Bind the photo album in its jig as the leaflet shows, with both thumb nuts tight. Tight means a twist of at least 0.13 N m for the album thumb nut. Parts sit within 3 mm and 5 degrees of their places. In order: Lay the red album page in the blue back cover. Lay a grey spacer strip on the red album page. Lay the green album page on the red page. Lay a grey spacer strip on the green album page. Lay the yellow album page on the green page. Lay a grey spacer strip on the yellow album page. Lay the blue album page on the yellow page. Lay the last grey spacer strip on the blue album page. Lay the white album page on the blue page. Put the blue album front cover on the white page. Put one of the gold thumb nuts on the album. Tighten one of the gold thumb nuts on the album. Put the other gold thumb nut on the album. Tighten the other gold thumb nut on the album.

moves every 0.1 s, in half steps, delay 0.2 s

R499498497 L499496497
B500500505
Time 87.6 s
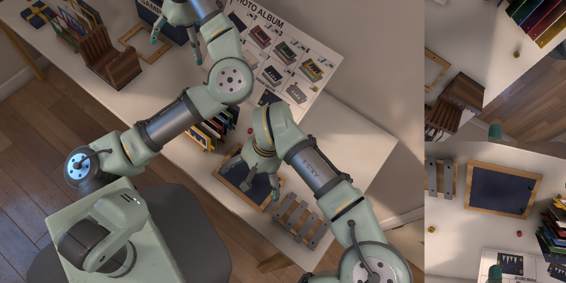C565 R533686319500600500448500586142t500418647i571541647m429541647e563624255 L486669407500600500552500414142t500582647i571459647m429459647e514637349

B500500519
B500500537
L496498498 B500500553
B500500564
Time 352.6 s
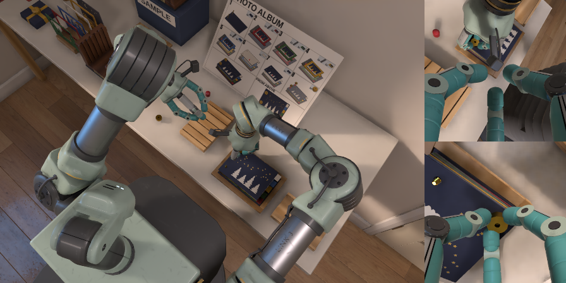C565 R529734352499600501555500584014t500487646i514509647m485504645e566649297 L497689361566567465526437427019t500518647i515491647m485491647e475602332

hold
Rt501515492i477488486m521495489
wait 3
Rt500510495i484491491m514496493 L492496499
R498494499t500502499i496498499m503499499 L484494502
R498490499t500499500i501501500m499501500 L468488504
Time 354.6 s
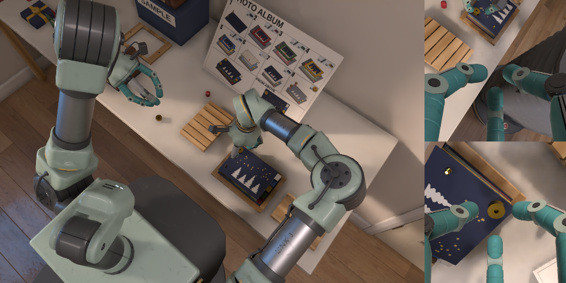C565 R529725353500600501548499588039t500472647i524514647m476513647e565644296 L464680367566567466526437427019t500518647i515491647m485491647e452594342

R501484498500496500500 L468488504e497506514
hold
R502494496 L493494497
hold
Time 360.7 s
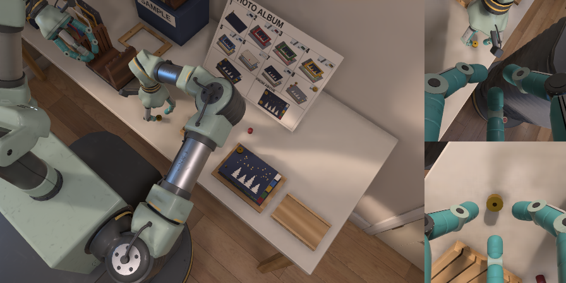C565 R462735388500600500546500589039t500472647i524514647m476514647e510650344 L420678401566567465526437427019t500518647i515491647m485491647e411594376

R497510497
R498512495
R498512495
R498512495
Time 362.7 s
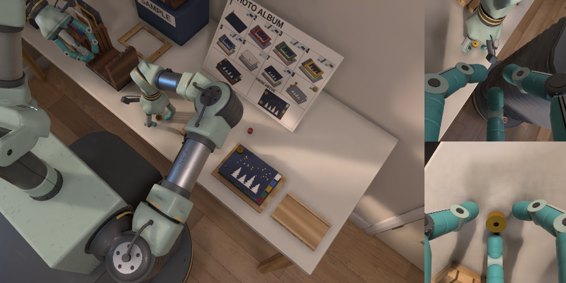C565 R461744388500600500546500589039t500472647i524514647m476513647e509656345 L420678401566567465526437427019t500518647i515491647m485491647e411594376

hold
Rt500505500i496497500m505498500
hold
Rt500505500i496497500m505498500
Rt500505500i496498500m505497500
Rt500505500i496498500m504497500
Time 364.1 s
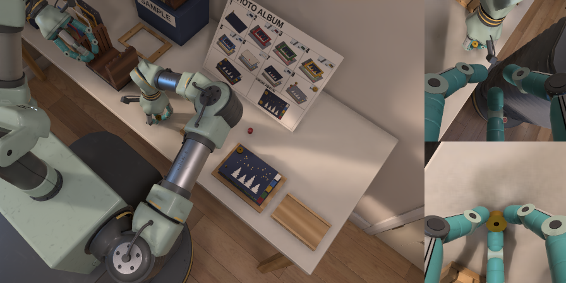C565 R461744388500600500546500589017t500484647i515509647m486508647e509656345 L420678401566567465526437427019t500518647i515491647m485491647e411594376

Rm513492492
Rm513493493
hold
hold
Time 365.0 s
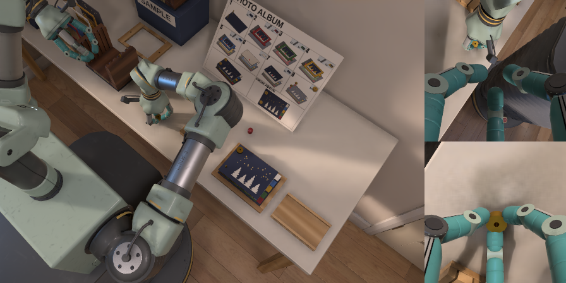C565 R461743388500600500546500589015t500485646i515508646m487507646e509655345 L420678401566567465526437427019t500518647i515491647m485491647e411594376

R512450487
R524446478500494500500
R534446469500494500500
R547452459500492500500
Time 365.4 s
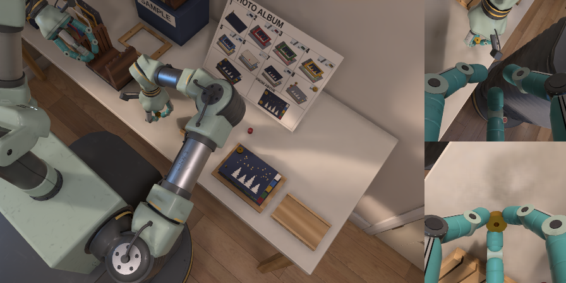C565 R462736386500600500545500590015t500485646i515508646m487507646e511650343 L420678401566567465526437427019t500518647i515491647m485491647e411594376

R557456450500492500500
R565462442500490500500i486492492m513494493
R570468436500490500500
R576472432500490500500
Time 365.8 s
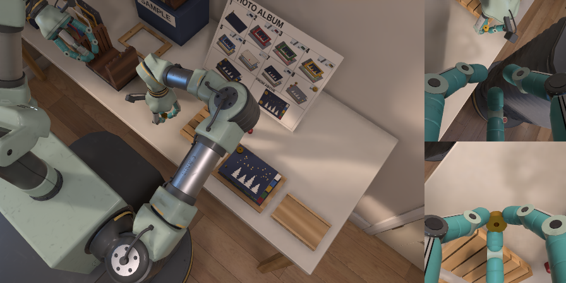C565 R471729379500600500540500592015t500485646i515508646m487507646e519644335 L420678401566567465526437427019t500518647i515491647m485491647e411594376

R578478430500492500500
R581480429498492499500
R582484428498492499500
R580486427498490499500
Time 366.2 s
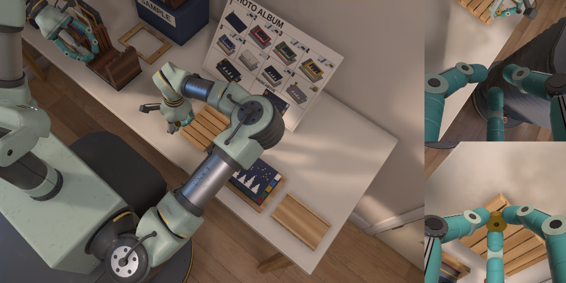C565 R483725369500600501535499594015t500485646i515508646m487508646e530640323 L420678401566567465526437427019t500518647i515491647m485491647e411594376

R579490429500490500500
R576494432500490500500
R574498435500490500500
R569498437498492499500
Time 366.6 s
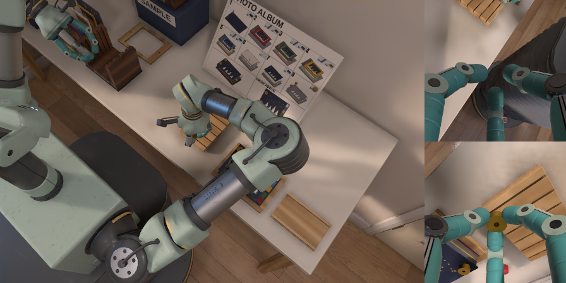C565 R496724358500600501530499595015t500485646i515508646m487508646e540638309 L420678401566567465526437427019t500518647i515491647m485491647e411594376

R563498441498492499500
R557500446498492499500
R552500452500490500500
R548502457500490500500
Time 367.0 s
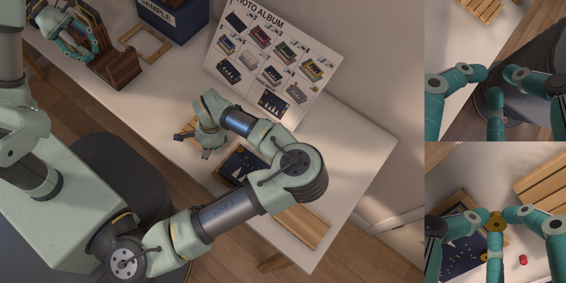C565 R507724348500600500525500597015t500485646i515508646m487508646e546638296 L420678401566567465526437427019t500518647i515491647m485491647e411594376

R541502463500490500500
R535504467500492500500
R528504473500492500500
R522504479500492500500
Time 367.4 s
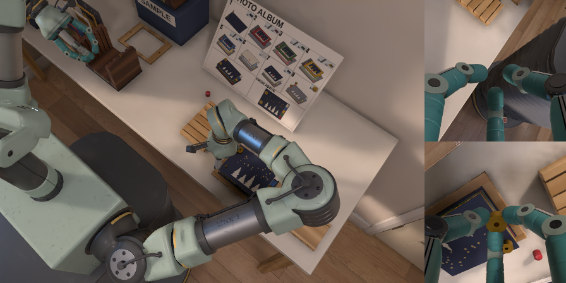C565 R515724342500600500520500598015t500485646i515508646m487508646e549639287 L420678401566567465526437427019t500518647i515491647m485491647e411594376

R517504485499492497500
R511504489
R507502494
R502500494500498500500
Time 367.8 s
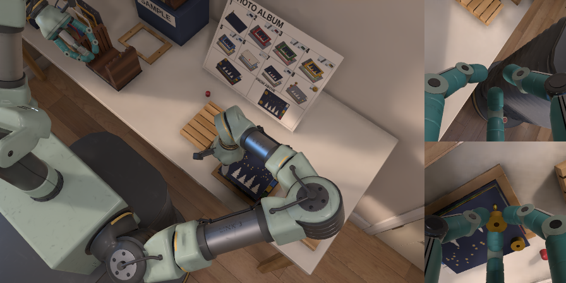C565 R518726339500600500516500599015t500485646i515508646m487508646e550640283 L420678401566567465526437427019t500518647i515491647m485491647e411594376

hold
R499498497
Rm512495494
hold
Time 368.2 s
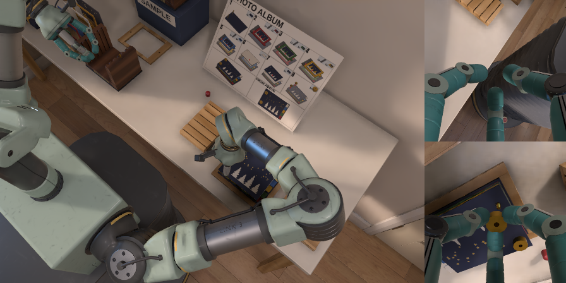C565 R518726339500600500515500599015t500485646i515508646m487508646e551640282 L420678401566567465526437427019t500518647i515491647m485491647e411594376

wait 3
R498498499
hold
hold
R497500501
R497504501
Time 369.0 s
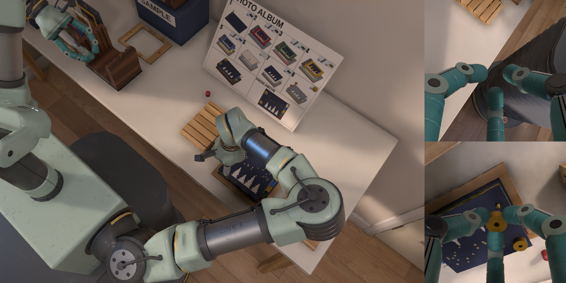C565 R518726339500600500515500599015t500485646i515508646m487508646e551640283 L420678401566567465526437427019t500518647i515491647m485491647e411594376

R497508501
R497512501
R497514501
R499516502
R500512500
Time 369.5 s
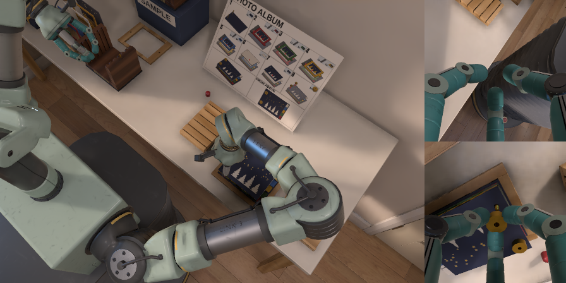C565 R518728339500600500515500599015t500485646i515508646m487508646e551641284 L420678401566567465526437427019t500518647i515491647m485491647e411594376

R500510500
R498504499t501509496i485492492m512494494
hold
hold
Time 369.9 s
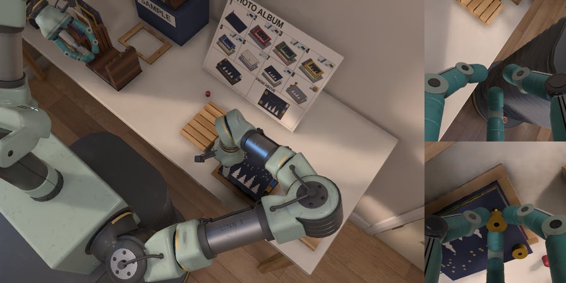C565 R518730340500600500515500599015t500485646i515508646m487508646e551643285 L420678401566567465526437427019t500518647i515491647m485491647e411594376

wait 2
R497498497
R495498496
hold
R497500497
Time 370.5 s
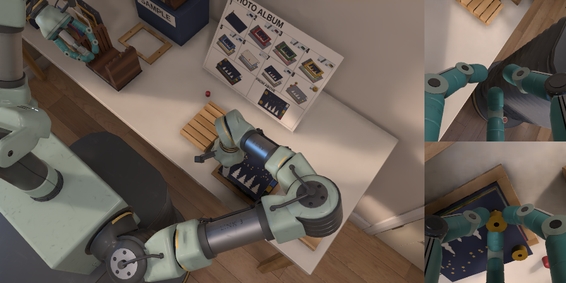C565 R518730339500600500515500599015t500485646i515508646m487508646e551643285 L420678401566567465526437427019t500518647i515491647m485491647e411594376

hold
R499502497
hold
R499502497
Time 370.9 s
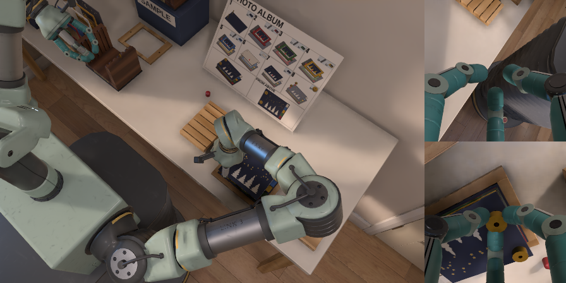C565 R518731339500600500515500599015t500485646i515508646m487508646e551643285 L420678401566567465526437427019t500518647i515491647m485491647e411594376

R498502499
R498502499
R498502499
hold
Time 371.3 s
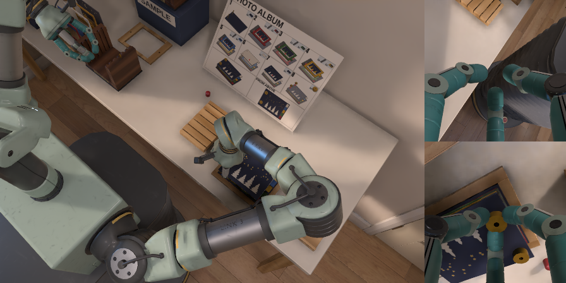C565 R518731339500600500515500599015t500485646i515508646m487508646e551643285 L420678401566567465526437427019t500518647i515491647m485491647e411594376

R498498499
hold
hold
hold
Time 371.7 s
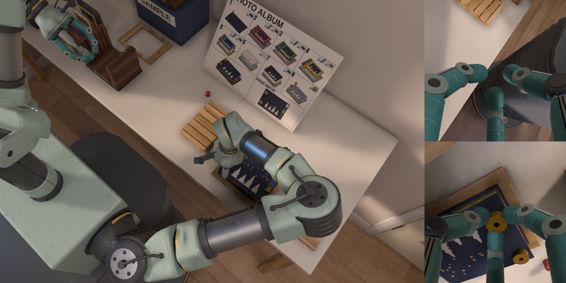C565 R518731339500600500515500599015t500485646i515508646m487508646e551643285 L420678401566567465526437427019t500518647i515491647m485491647e411594376

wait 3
Rt501509496i484493491m511494494
hold
R500498500
hold
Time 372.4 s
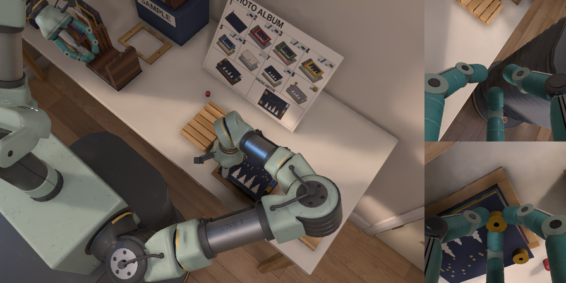C565 R518731339500600500515500599015t500485646i514508646m486507646e551643285 L420678401566567465526437427019t500518647i515491647m485491647e411594376

R501500498
R501500498
Rt501510496i486492492m512495494
hold
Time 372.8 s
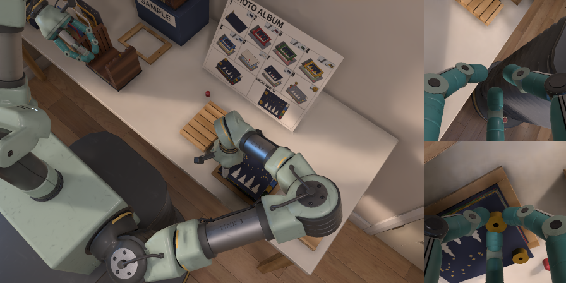C565 R518731339500600500515500599015t500485646i514509646m486507646e551643285 L420678401566567465526437427019t500518647i515491647m485491647e411594376

hold
R500498500
hold
hold
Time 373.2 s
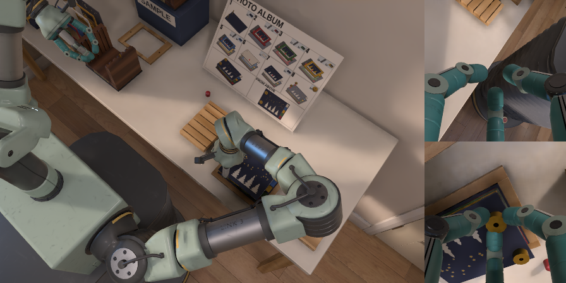C565 R518732339500600500515500599015t500485646i514509646m486507646e551644285 L420678401566567465526437427019t500518647i515491647m485491647e411594376

R500500500
hold
hold
R499500497
hold
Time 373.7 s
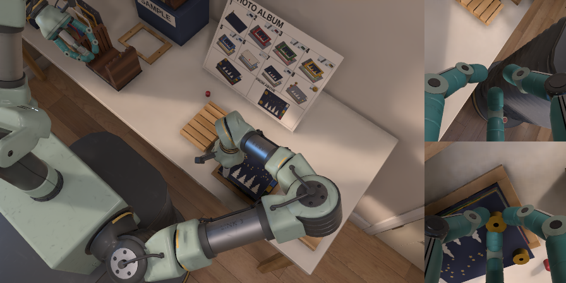C565 R518732340500600500515500599015t500485646i514509646m486507646e551644285 L420678401566567465526437427019t500518647i515491647m485491647e411594376

R499502497t501510495i487491492m513496494
hold
R498500499
R498500499
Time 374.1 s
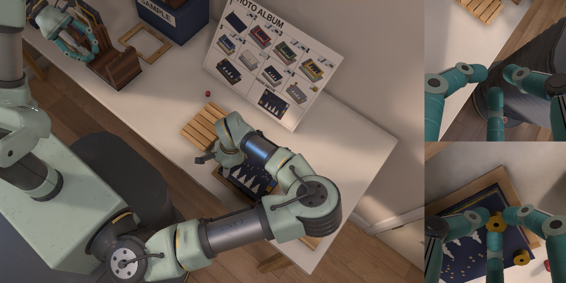C565 R518733339500600500515500599015t500485646i515508646m487508646e552644285 L420678401566567465526437427019t500518647i515491647m485491647e411594376

hold
R498500499
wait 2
R498500499500504500500
R498500499500516500500t501509495i485492492m511494494
R498500499500534500500
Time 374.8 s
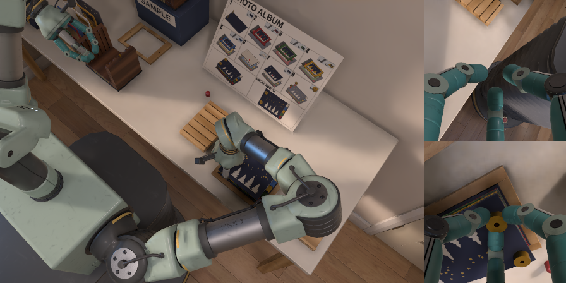C565 R518733339500600500515500599015t500485646i515508646m487508646e552644285 L420678401566567465526437427019t500518647i515491647m485491647e411594376

R498498499500554500500
R498498499500572500500
R498500499500588500500
R496500498500600500500
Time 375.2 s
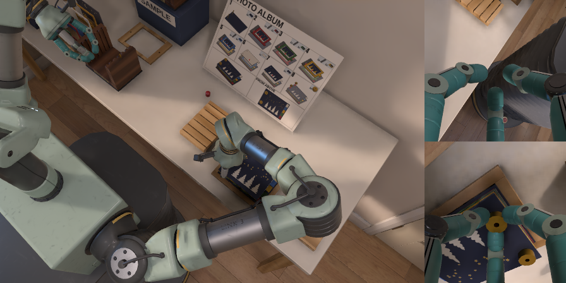C565 R518733339500600500534500594015t500485646i515508646m487508646e552646285 L420678401566567465526437427019t500518647i515491647m485491647e411594376

R496500498502606501500
R496498498500610500500
R497498501500612500500
R497500501500612500500
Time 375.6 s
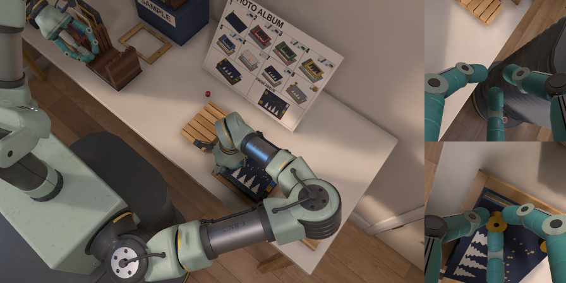C565 R518733339500600500578500562015t500485646i515508646m487508646e553649284 L420678401566567465526437427019t500518647i515491647m485491647e411594376

R497500501501614498500
R497498501501612498500t501510496i484493492m511494495
R497498501500614500500
R497498501500612500500
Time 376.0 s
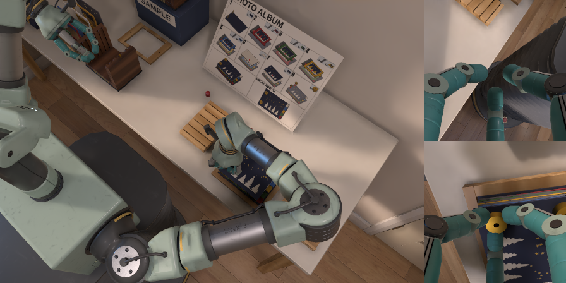C565 R518733340500600500600500504015t500485646i515508646m487508646e554652284 L420678401566567465526437427019t500518647i515491647m485491647e411594376

R499500502500614500500
R499500502500612500500
R500500500500612500500
R500498500500612500500t501509495i486492492m513494493
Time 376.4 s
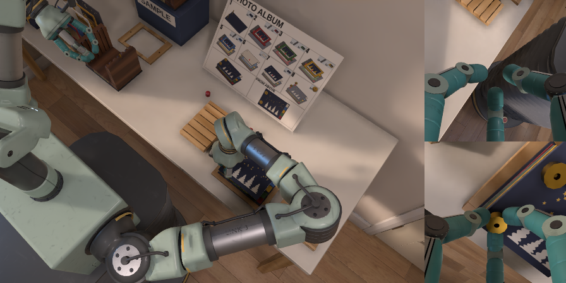C565 R518733340500600500583500444015t500486646i514509646m486508646e555656283 L420678401566567465526437427019t500518647i515491647m485491647e411594376

R500498500501612498500t501509495
R500500500501614498500t501509496
R500500500501614498500
R500500500500614500500
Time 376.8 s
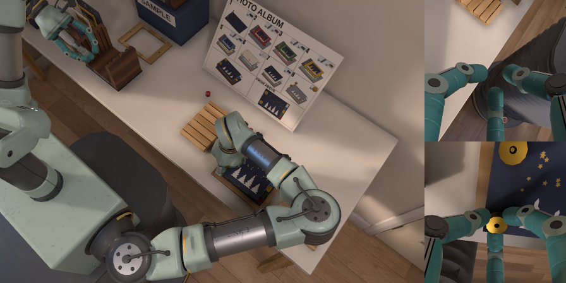C565 R518733340500600500535500406015t500486646i514509646m486508646e556660283 L420678401566567465526437427019t500518647i515491647m485491647e411594376

R500498500500612500500
R500498500500612500500
R500500500500612500500
R500500500500612500500
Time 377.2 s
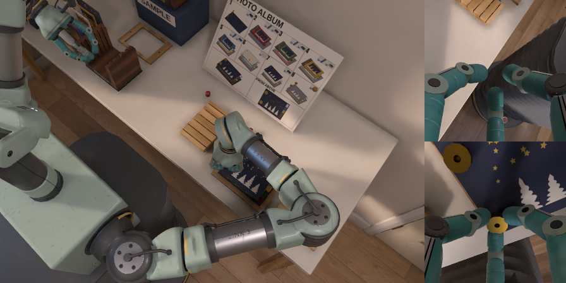C565 R518733340500600500472500404015t500486646i514509646m486508646e556664282 L420678401566567465526437427019t500518647i515491647m485491647e411594376

R500500500500612500500
R501498498500612500500
R501498498500614500500
R501500498500614500500
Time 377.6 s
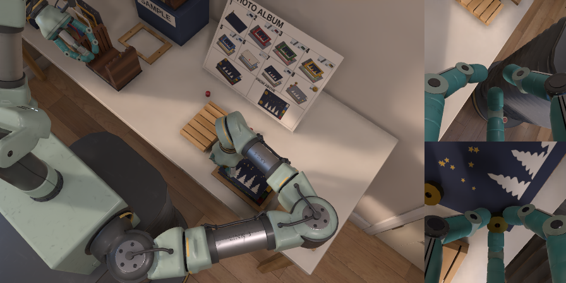C565 R518733340500600500421500439015t500486646i515509646m487509646e556669282 L420678401566567465526437427019t500518647i515491647m485491647e411594376

R501500498500614500500
R499500497500612500500
R499498497500612500500t501508496m511493494
R499498497500612500500
